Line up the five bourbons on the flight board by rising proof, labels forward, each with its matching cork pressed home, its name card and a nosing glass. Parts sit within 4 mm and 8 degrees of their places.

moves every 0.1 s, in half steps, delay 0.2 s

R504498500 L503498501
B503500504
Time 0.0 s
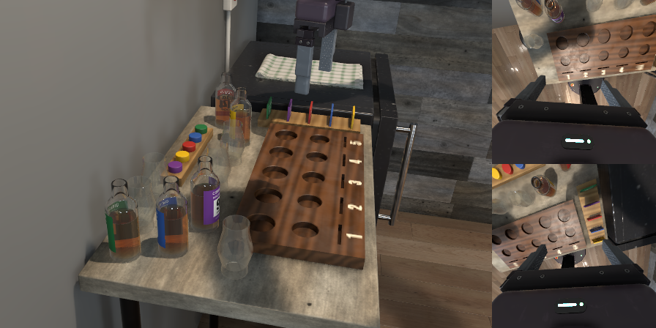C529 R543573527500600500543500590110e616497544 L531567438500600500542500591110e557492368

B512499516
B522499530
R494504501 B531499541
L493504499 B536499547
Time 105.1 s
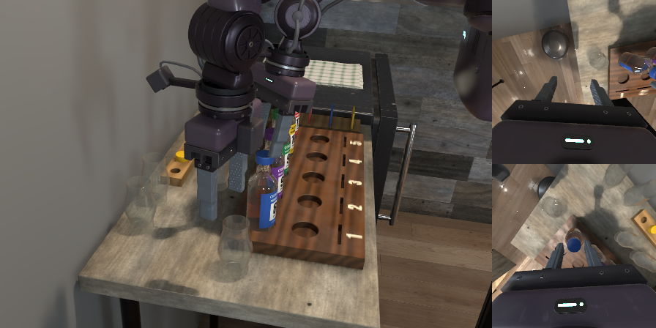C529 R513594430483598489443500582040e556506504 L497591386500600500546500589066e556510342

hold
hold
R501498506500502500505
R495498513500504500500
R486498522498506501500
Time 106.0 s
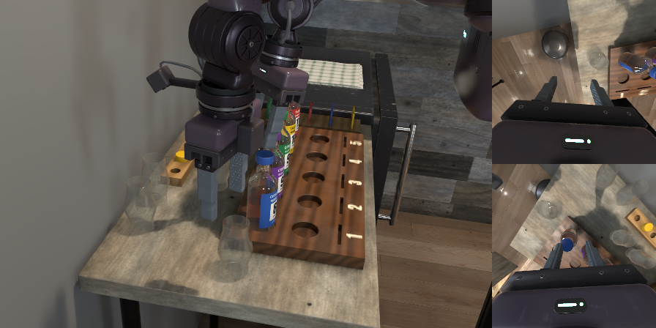C529 R509593436483598489448500585045e556506508 L497591386500600500546500589066e556510342

R451498564501520502500e498508519
R451502568498522501507e498510519
R455508571498522501500
R455512571501522502500
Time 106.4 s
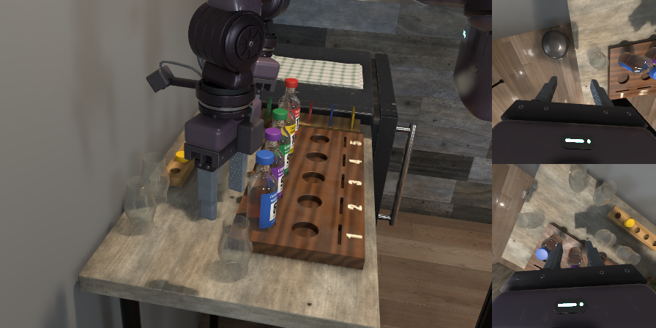C529 R498592449481598492461500592042e556506514 L497591386500600500546500589066e556510342

R456516570501522502500
R460524568501522502500
R464532567501522502500
R465534566498520501500
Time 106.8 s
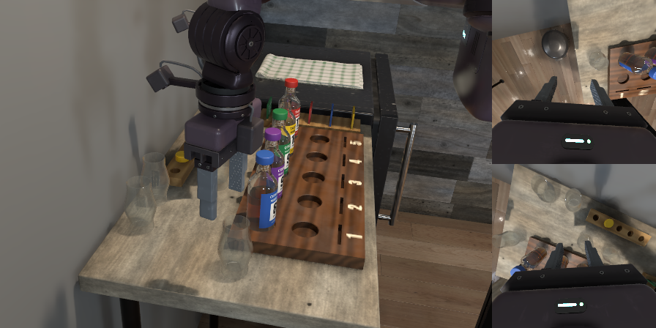C529 R486597466479598496479500598042e555510518 L497591386500600500546500589066e556511342

R464534564498520501500
R466538563501520502500
R472544561501520502500
R478552546501516502500e491536491
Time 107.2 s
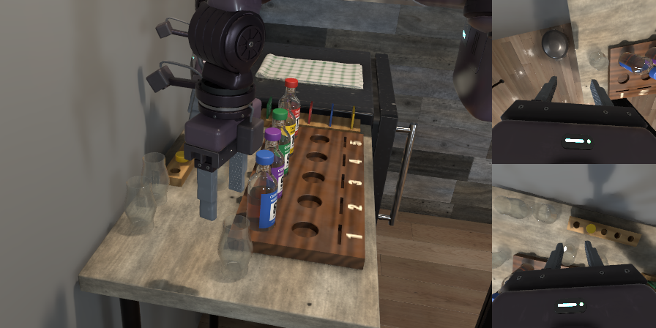C529 R477605480478598499495500600042e554517520 L497591386500600500546500589066e556511342

R485558534501510502500e490538485
R494560516e492540484
R501560506500502500500
R501554502
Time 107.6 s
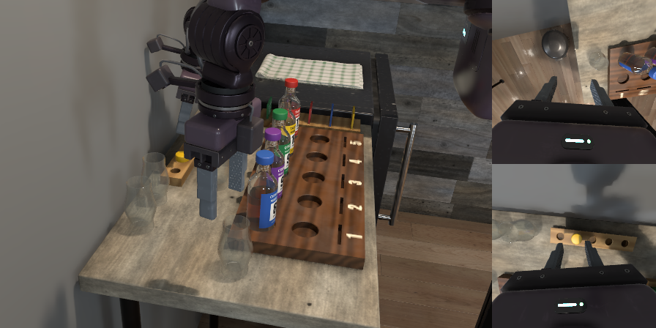C529 R473618488478598501503500600042e552525519 L497591386500600500546500589066e556510341

R504546503
R503536501
R503526501
R503516501
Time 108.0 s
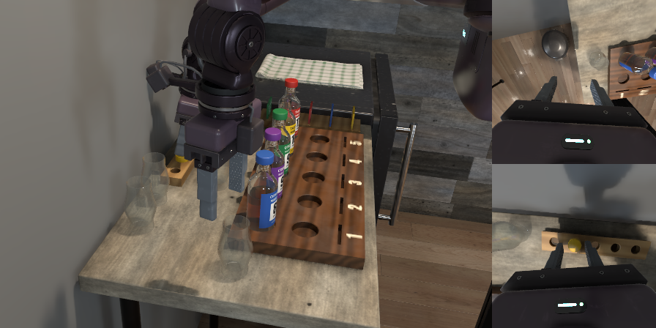C529 R473628488478598501504500600042e552532517 L497591386500600500546500589066e556510341

R505512502
R505506502
hold
hold
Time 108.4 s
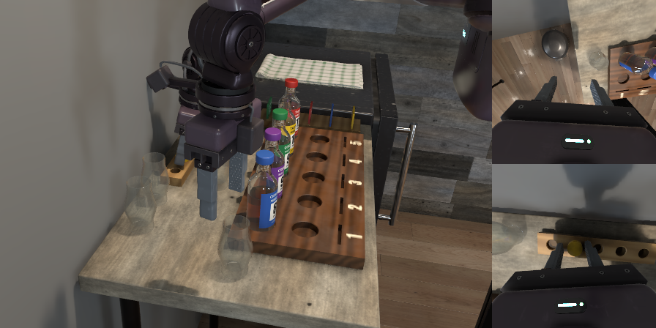C529 R473632488478598501504500600042e552534516 L497591386500600500546500589066e556510341

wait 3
R504500505
hold
hold
R505500502
R505500502500500500460
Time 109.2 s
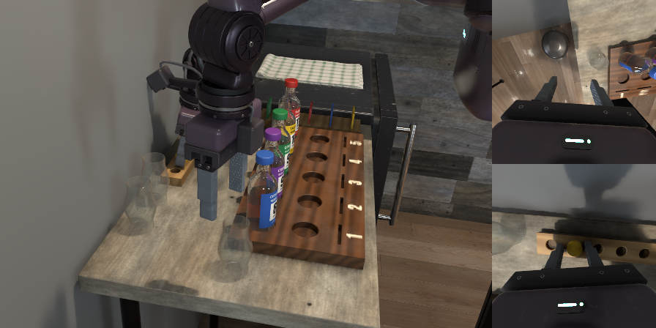C529 R473632488478598501504500600042e552534516 L497591386500600500546500589066e556510342

R504498505500500500460
R504498505500500500460
hold
hold
hold
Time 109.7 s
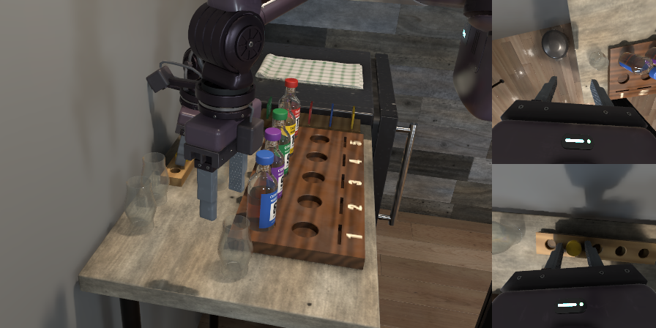C529 R473632488478598501504500600042e552534517 L497591386500600500546500589066e556510342

hold
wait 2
R504498503500500500471
hold
hold
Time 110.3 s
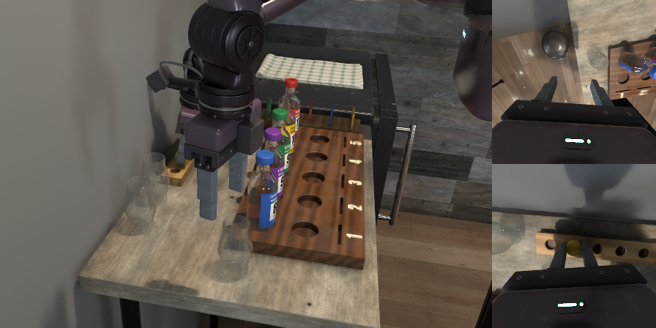C529 R473632488478598501504500600028e552534517 L497591386500600500546500589066e556510342

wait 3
R505492502
R505484502
R503470501
R504460498
R507452501e501470502
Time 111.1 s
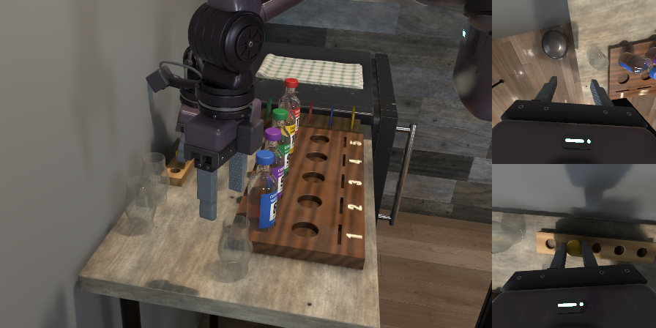C529 R473629488478598501504500600028e552532518 L497591386500600500546500589066e556510341

R509444505
R514434506
R523426506
R528420511
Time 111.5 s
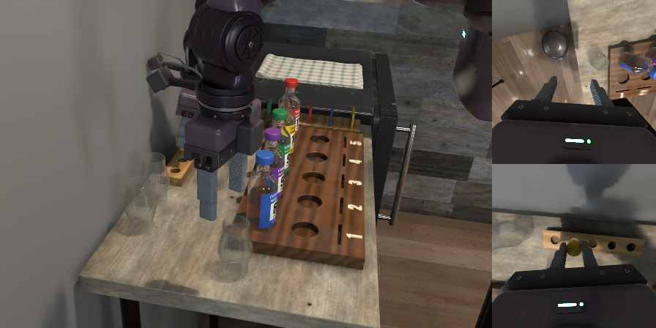C529 R474618488478597501504500600028e553523521 L497591386500600500546500589066e556511341

R530420512500500500500e517450525
R540426514e522452532
R553436517e526460541
R564450518e533468549
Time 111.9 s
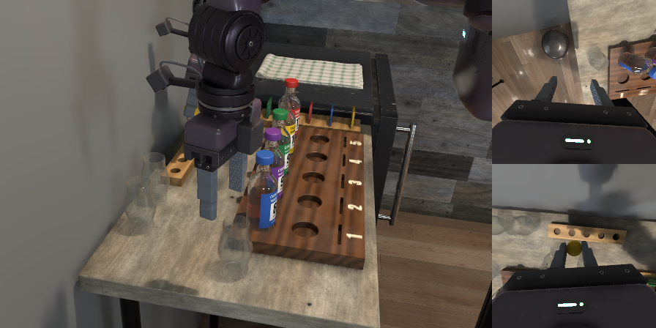C529 R479601490477597501504500600028e558512530 L497591386500600500546500589066e556510342

R575460521e537472553
R583472520e538480555
R585480519e539486552
R586486516e539492548
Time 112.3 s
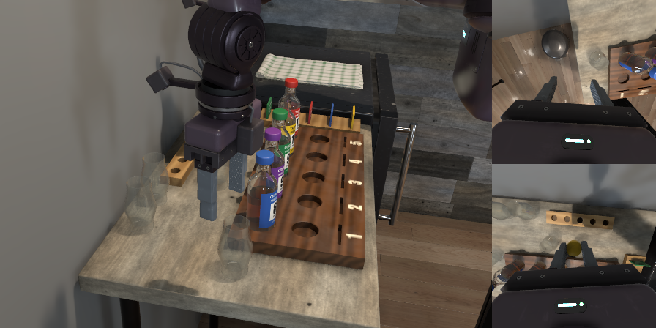C529 R496590495477597501504500600028e566505543 L497591386500600500546500589066e556510342

R586488512e537494544
R585494505e534498537
R580500501e530500530
R569506500e523502524
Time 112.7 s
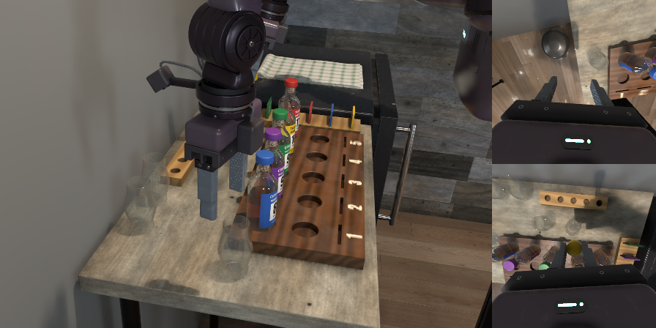C529 R515588498477597501504500600028e575503553 L497591386500600500546500589066e556511342

R556508501
R540518500
R523524502
R512520503
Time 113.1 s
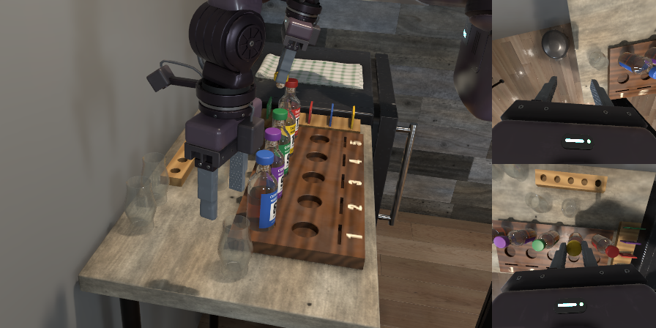C529 R527590497477597501504500600028e579504558 L497591386500600500546500589066e556511342

R507514501
R503508501
R503502501
hold
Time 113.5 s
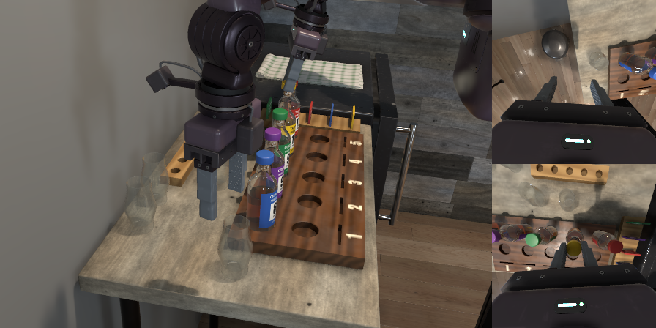C529 R528594498478598501504500600028e579506558 L497591386500600500546500589066e556511342

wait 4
R501498502
hold
hold
hold
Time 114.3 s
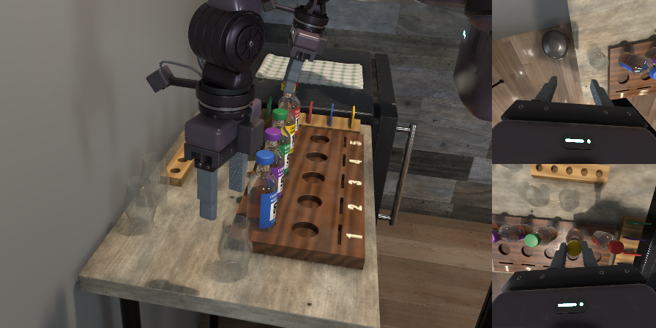C529 R528594498478597501504500600028e579506558 L497591386500600500546500589066e556511342

R503500501
R501502502
R499504503
R497506504
R499508503
R502508504
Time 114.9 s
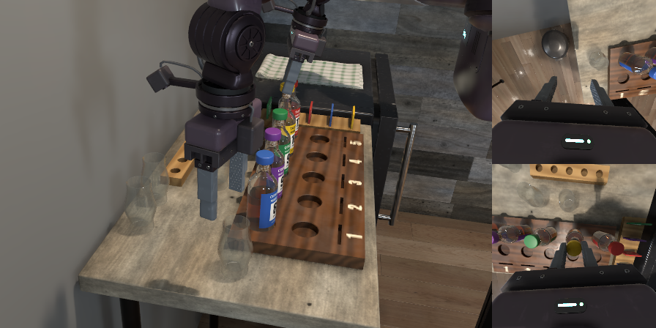C529 R527595498478598501504500600028e579506558 L497591386500600500546500589066e556511342

R504508503
R503508501
R503508501
R504508503
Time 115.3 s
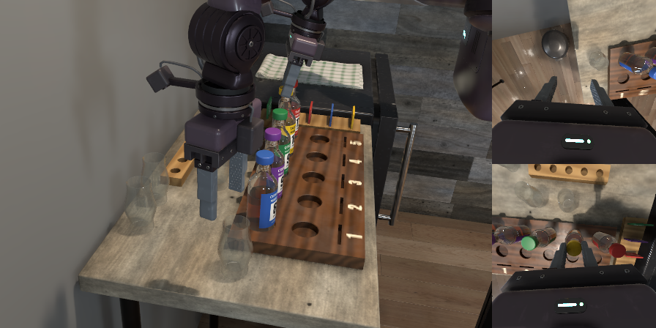C529 R527597498478597501504500600028e578508558 L497591386500600500546500589066e556511342

R504506503
R501506502
R501508502
R501508502
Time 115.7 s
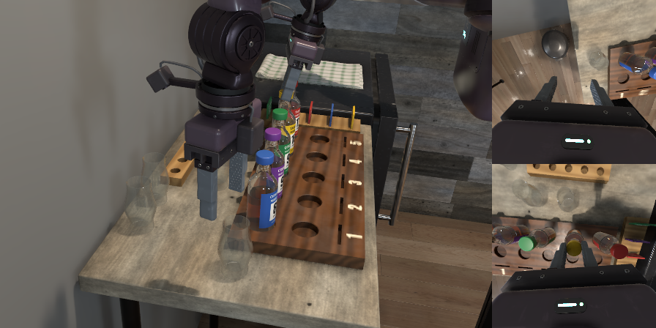C529 R527598498478598501504500600028e578508558 L497591386500600500546500589066e556511342

R503506501
R504506503
R504508503
R502508504
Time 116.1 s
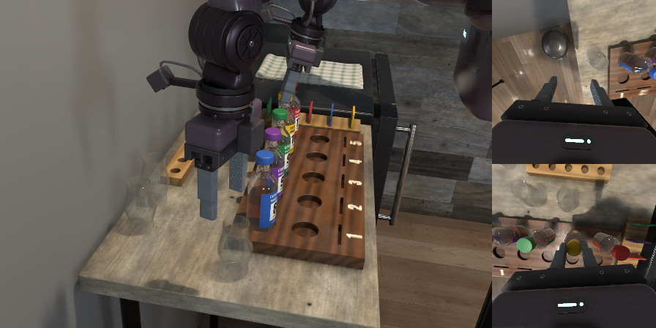C529 R527600498478597501504500600028e577509558 L497591386500600500546500589066e556511342

hold
hold
hold
R502504504
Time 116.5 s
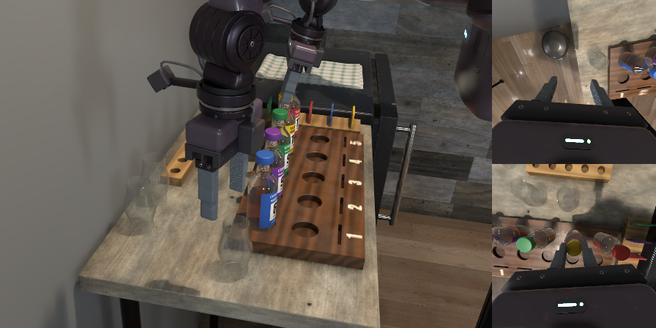C529 R527600498478597501504500600028e577509558 L497591386500600500546500589066e556511342

R502500504
R502496504
R504492503
R504490500
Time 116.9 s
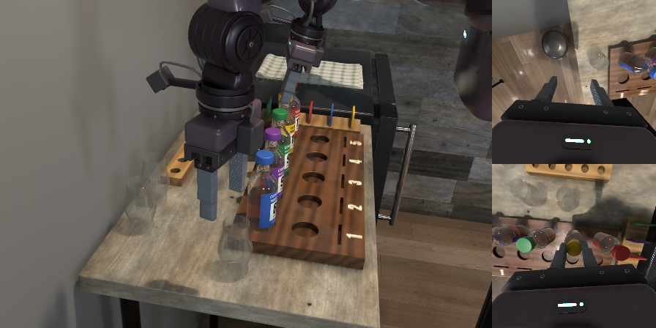C529 R527600498478598501504500600028e578509559 L497591386500600500546500589066e556511342

R504490500
Re497490495
hold
hold
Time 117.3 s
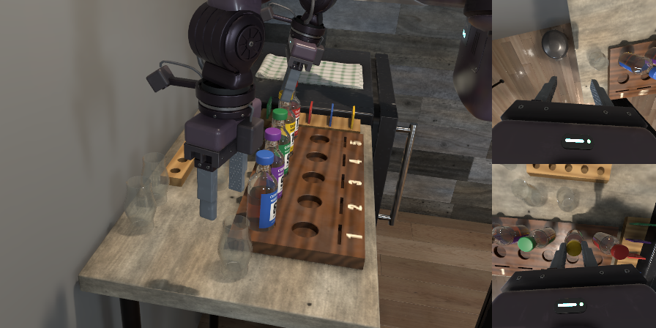C529 R527599498478597501504500600028e578508558 L497591386500600500546500589066e556510342

hold
hold
R503500501
R503502501
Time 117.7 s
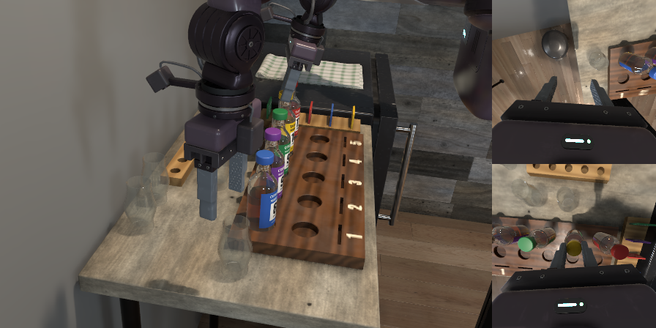C529 R527599498478598501504500600028e578508558 L497591386500600500546500589066e556510342

R501504502
R501504502
R504502503
hold
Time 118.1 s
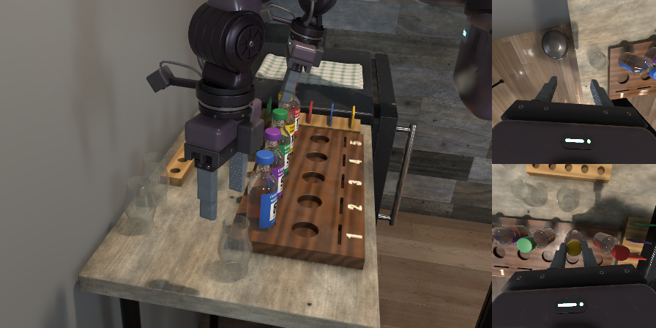C529 R527600498478598501504500600028e577508558 L497591386500600500546500589066e556510342

hold
hold
hold
R503500501500500500515
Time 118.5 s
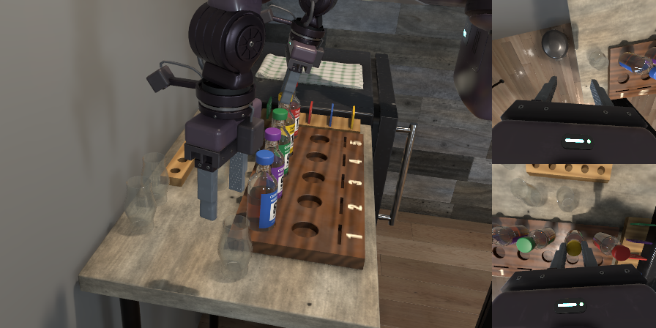C529 R527600498478597501504500600028e577508558 L497591386500600500546500589066e556510342

R503500501500500500512
hold
R504500503
hold
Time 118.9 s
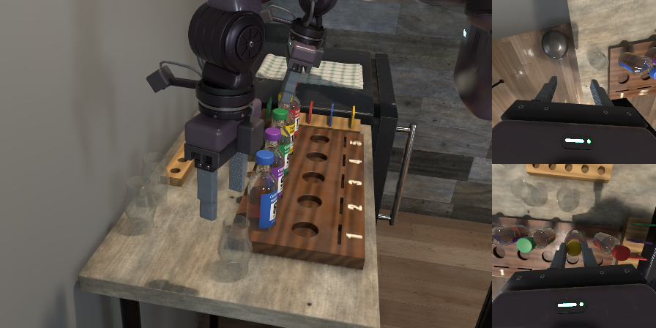C529 R527600498478597501504500600029e577508558 L497591386500600500546500589066e556510342

hold
hold
hold
hold
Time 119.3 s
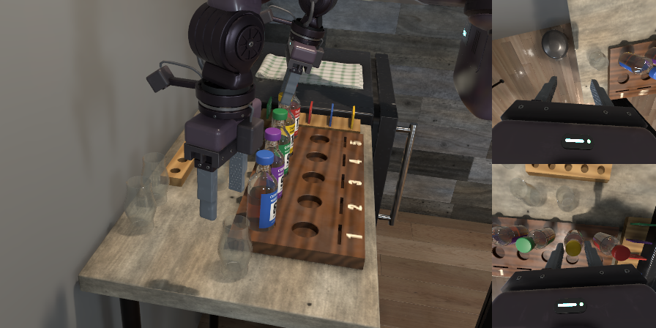C529 R527600498478597501504500600040e577509558 L497591386500600500546500589066e556510342

hold
R503498501
R503492501
R503484501
R503474501
R501468502
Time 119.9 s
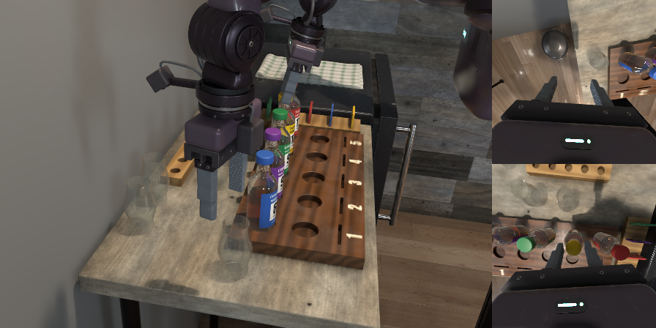C529 R527598498478598501504500600040e578508558 L497591386500600500546500589066e556510342

R501472502
R502482504
hold
R503496501
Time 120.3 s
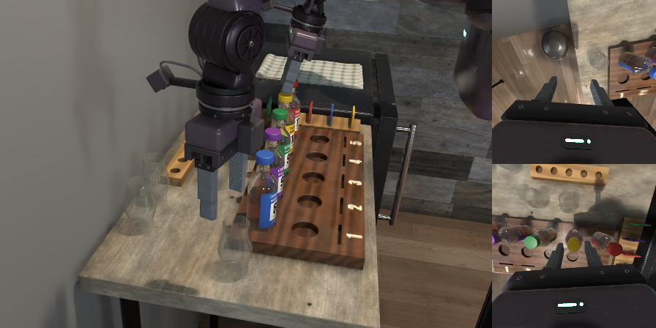C529 R527593498478597501504500600040e579506559 L497591386500600500546500589066e556510342

hold
hold
R506500504500496500484
R511500508499494498500
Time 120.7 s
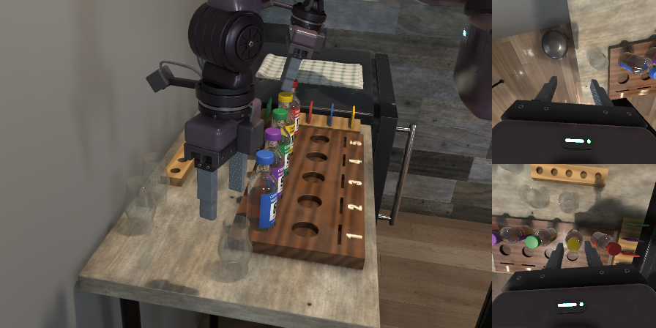C529 R527592498478597501504500600040e579506559 L497591386500600500546500589066e556510342

R516498514499490498500
R519500520501482497500
R527502527501476497500
R534502533500472496500e538504528
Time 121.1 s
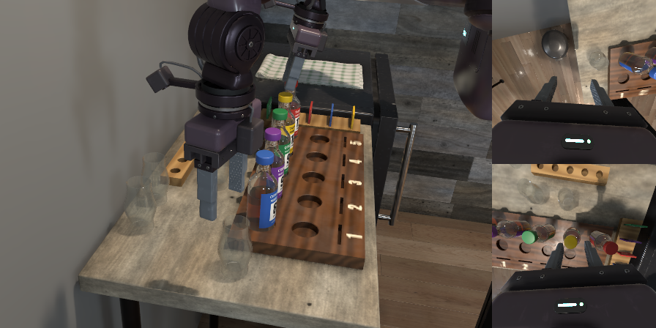C529 R529593501479598499495500600031e583506562 L497591386500600500546500589066e556510342

R538500537500468496500
R542498540502466495500
R543500542501464493500
R541502542502464495500
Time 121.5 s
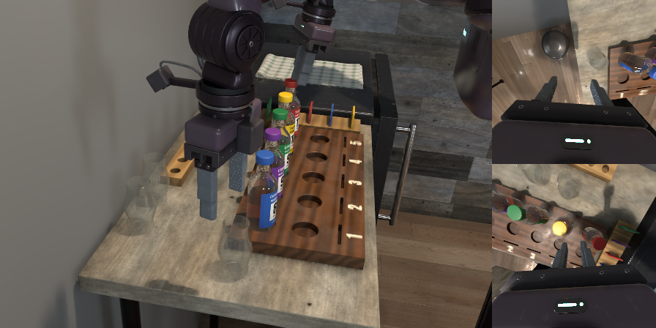C529 R537593509483598495471500596024e593508569 L497591386500600500546500589066e556510342

R540502541504464494500
R542502540504464494500
R539504539505466496500
R537506540505466496500
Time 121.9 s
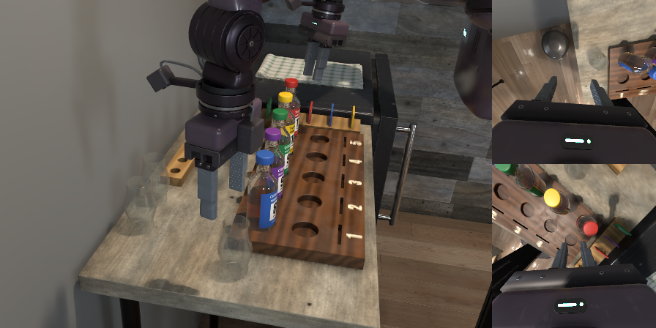C529 R546594519490599493443500582024e604512575 L497591386500600500546500589066e556510342

R535508541505464496500
R534512541505464496500e533510508
R531516541505464496500
R529518541505464496500
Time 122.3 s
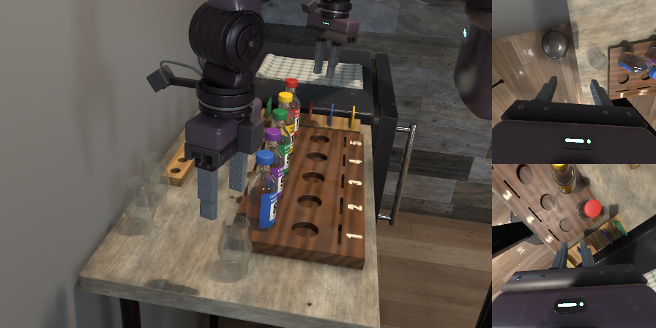C529 R553596527494600494425500566024e613515578 L497591386500600500546500589066e556511342

R527522542505466497500
R527526542505466497500
R526530539505464497500
R525538537505466497500
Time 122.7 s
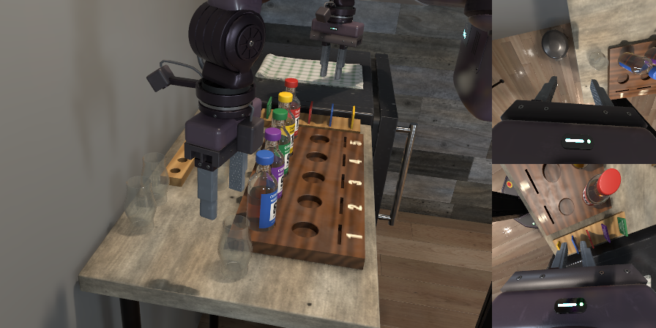C529 R559601537498600496410500544024e620520580 L497591386500600500546500589066e556511342

R520544532506472499500
R515550526504478500500
R510558515502486499500
R505560506
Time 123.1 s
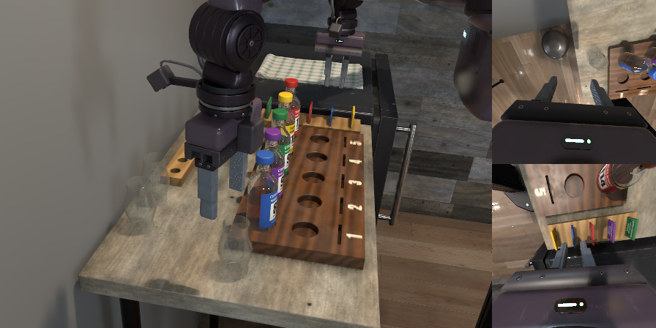C529 R563611544500600500403500523024e624525581 L497591386500600500546500589066e556511342

R503554501
R501546497501500502500
R501538497e485514501
R504530498
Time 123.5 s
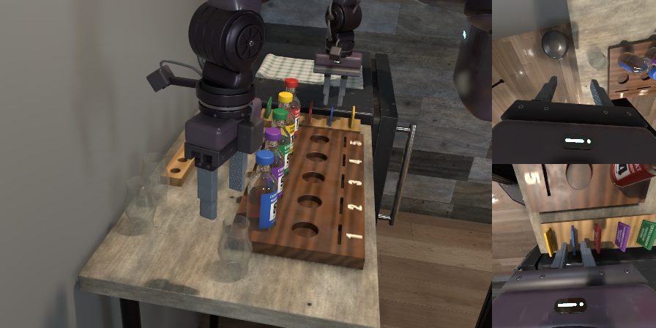C529 R563623545501600500402501520024e621527581 L497591386500600500546500589066e556511342

R504524498
R502516499
hold
R503500501
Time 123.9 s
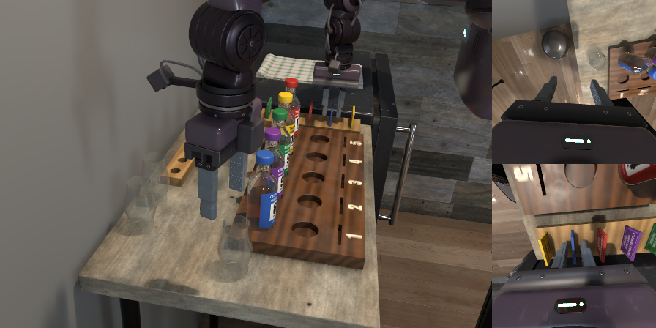C529 R563629544500600500402500520024e620529581 L497591386500600500546500589066e556510342

hold
R502498499
hold
hold
hold
